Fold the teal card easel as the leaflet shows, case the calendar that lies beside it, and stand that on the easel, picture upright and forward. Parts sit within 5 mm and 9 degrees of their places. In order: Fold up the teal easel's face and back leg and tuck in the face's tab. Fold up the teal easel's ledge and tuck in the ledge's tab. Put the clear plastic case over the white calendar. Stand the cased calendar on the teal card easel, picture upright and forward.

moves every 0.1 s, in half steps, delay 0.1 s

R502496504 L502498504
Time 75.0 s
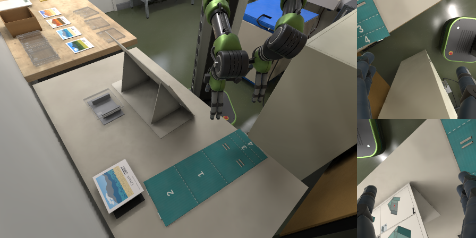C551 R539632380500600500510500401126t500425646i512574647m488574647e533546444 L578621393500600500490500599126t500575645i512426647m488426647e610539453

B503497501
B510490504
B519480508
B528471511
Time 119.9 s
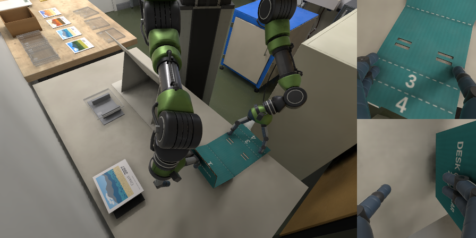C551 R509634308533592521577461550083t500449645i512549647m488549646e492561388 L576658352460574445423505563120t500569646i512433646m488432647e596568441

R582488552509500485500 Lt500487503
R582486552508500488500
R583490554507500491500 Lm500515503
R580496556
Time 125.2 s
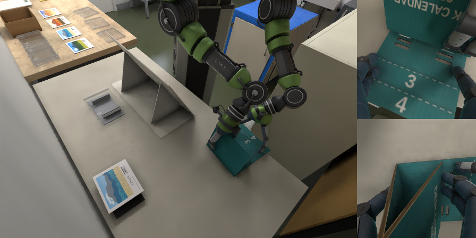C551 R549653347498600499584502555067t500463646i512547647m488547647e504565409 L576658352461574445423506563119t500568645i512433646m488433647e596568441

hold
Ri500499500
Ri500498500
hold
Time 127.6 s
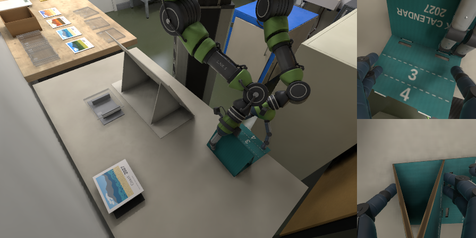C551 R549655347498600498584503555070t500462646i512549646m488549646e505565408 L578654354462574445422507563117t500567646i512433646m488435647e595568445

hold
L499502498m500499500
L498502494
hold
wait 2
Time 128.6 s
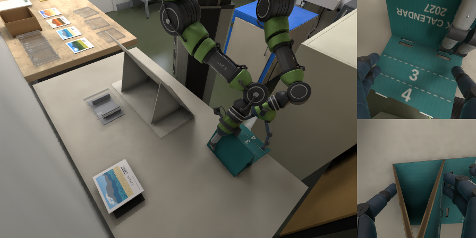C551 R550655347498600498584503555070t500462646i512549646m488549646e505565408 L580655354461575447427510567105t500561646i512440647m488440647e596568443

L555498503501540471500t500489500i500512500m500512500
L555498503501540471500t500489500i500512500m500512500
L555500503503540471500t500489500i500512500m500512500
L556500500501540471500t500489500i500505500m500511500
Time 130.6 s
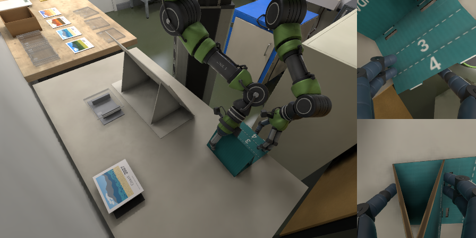C551 R550655347498600498584503555070t500462646i512549646m488549646e505565408 L589657352459589480508526596063t500541645i512461646m488461647e599566423

L485478491540508514500
L487478490541494511500
L487478490542484506500
L487482490540476503500
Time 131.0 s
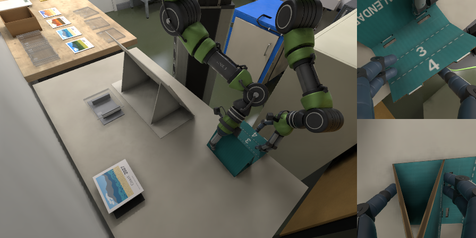C551 R550655347498600498584503555070t500462646i512549646m488549646e505565408 L587654351452588500507504600063t500541645i512461646m488461647e601561407

L488486492535472501500t500498500
L489490494530470498500
L490492496527468497500
L490494496524466494500
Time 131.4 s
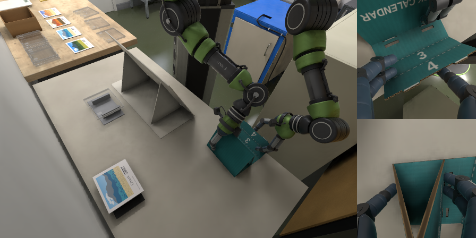C551 R550655347498600498584503555070t500462646i512549646m488549646e505565408 L585652350451587507493488599062t500540645i512461646m488460647e603557399

L489498494523464493500
L490502491522464491500
L489504489522462491500
L490506487520460490500
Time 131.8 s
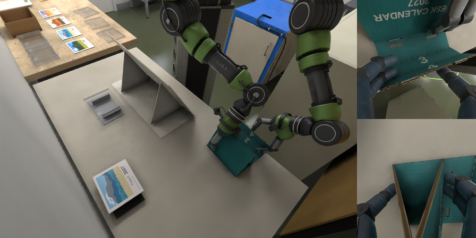C551 R550655347498600498583503555070t500462646i512549646m488550647e506565408 L583651348453588509474476594064t500543645i512461646m488462646e603555394

L490508482517456489500m500498501
L493510479510456487500t500497500i500501500m500501501
L495510478503456486500t500490500i500505500m500505500
L500510485498466490500t500480499i500511499m500511499
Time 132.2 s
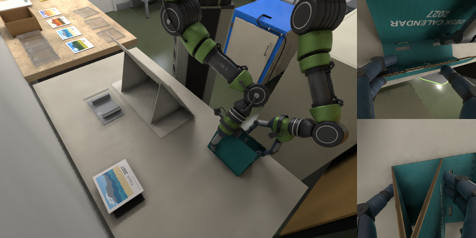C551 R550656346498600498583503556071t500462646i512549646m488551646e506565408 L582651345457590507455472585070t500550645i512462647m488463647e603555395

Lt500469496i500518497m500517497
L504506494t500465493i500518496m500520495
Lt500475496i500509498m500515497
Lt500487499i500502500m500507499
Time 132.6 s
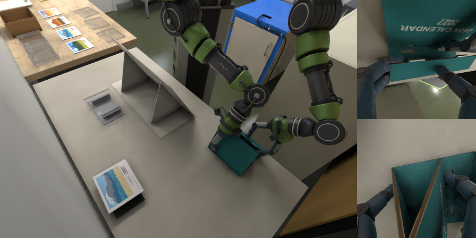C551 R550656346498600498583503556071t500462646i512549646m488551646e506565408 L582651344456590505449471581049t500537643i512473645m488469646e604556396

L500506496495492493500t500495501i500497501m500502500
Lt500498502i500495501m500500499
Lt500500501i500495500m500499499
Lt500501501i500495500m500498500
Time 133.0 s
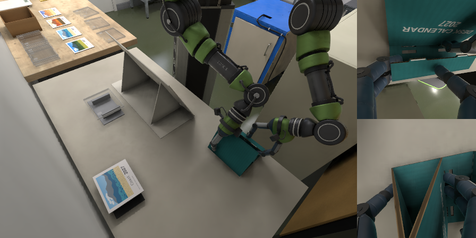C551 R550656346498600498583503556071t500462646i512549646m488551646e506565408 L582651344457590504448472580054t500538645i512468646m488467646e604556397

Lt500502501i500496500m500498500
L502506499t500502501i500496500m500498500
L503508497t500505501i500493501m500494500
L505508491498498494500t500510500i500488500m500487500
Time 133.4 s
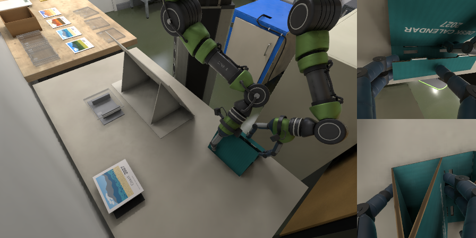C551 R550656346498600499583502556071t500462646i512549646m488551646e506565408 L582651343457590503447473580059t500540645i512463646m488465647e604556397

L506508489497498493500t500512500i500486500m500484500
L508508488t500511500m500486500
L506508489497500493500t500508500m500493500
L506506489495500493500
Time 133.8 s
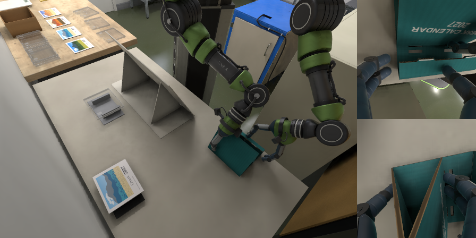C551 R550656346498600499583502556071t500462646i512549646m488551646e506565408 L584652341460591502446474580087t500553645i512450646m488449647e604555395

L502506490490500491500
L499504492485500489500t500499501
L492502490481500486500t500497501
L486504488479498485500t500494501
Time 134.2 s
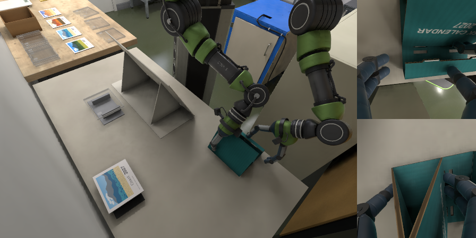C551 R550656346498600499583502555071t500462646i512549646m488551646e506565408 L584652340464593498445481582093t500559645i512449646m488449647e603557399

L481508486479498485500t500492501
L479512485479498487500t500490502
L481514486t500489502
L484516487487496490500t500487503
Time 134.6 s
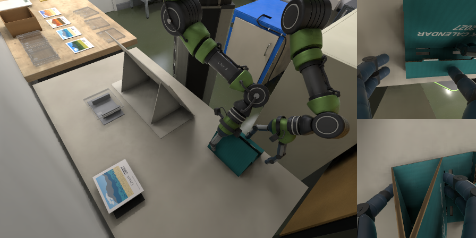C551 R550656347498600499584502554070t500462646i512547647m488551647e506565408 L584651339468594492447489584094t500560644i512449646m488449647e601559403

Lt500486503
Lt500484503
Lt500482503
Lt500481503
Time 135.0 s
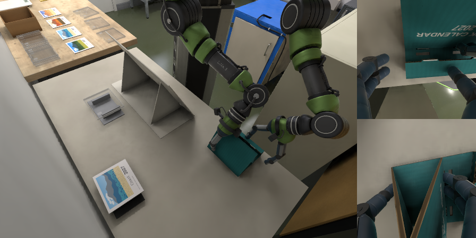C551 R550656347498600499584502554070t500462646i512548647m488551647e506565408 L583650338468595492448489585093t500559644i512449646m488449647e601559403

L496514495491492495500t500480503
L507506501495496498500t500479502
L516504506497498497500t500479502
L521506509497498497500t500480501
L518510508
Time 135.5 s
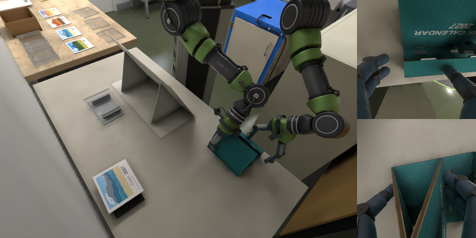C551 R550656347498600499584502554071t500462646i512549647m488551647e506565408 L584650339467594493448488585082t500548646i512449646m488449647e601560404

L510516504t500490500
L501518497494498496500t500494500
L492518492493498494500t500497500
L485518489492498492500t500498500
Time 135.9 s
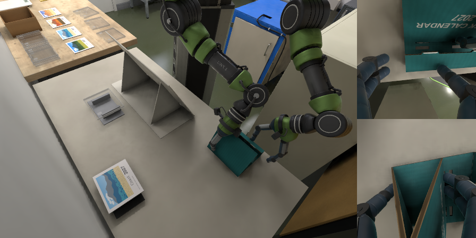C551 R550656347498600499584502555071t500462646i512549647m488551647e506565408 L586650340467594493448488585077t500543646i512449646m488449647e602560404

L479520487491498493500t500499500
L474520485488498492500t500500501
L471522482486496493500t500502501
L472522484488496492500t500503501
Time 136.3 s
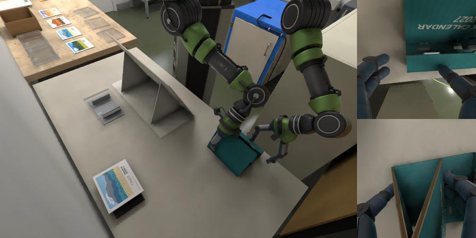C551 R550656347498600499584502554070t500462646i512548647m488550647e506565408 L585651339468594492449490585079t500545645i512449646m488449647e601559403

Lt500504501
Lt500505502
Lt500506502
Lt500507502
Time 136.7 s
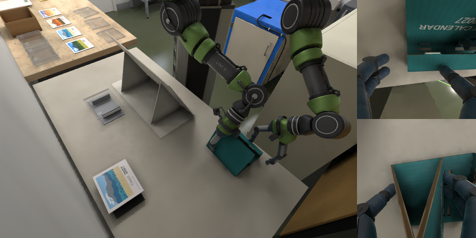C551 R549656347500600500585500553070t500461646i512547648m488549647e505565408 L584650338469595492451492587080t500546645i512449646m488449647e601559402

L479524496490490496500t500507502
Lt500508502
hold
Lt500507501
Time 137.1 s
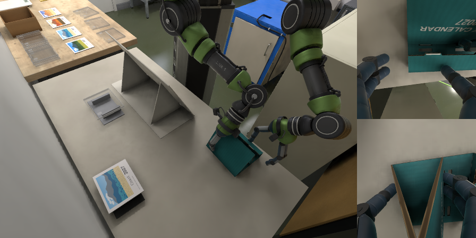C551 R549656347500600500584500554070t500461646i512548648m488549647e505565408 L584650337469595491450492586084t500550646i512449646m488449647e601559402

L482524499t500507501
L489516500
L496508500493492494500
L495502498
L491498495496494495500t500503500
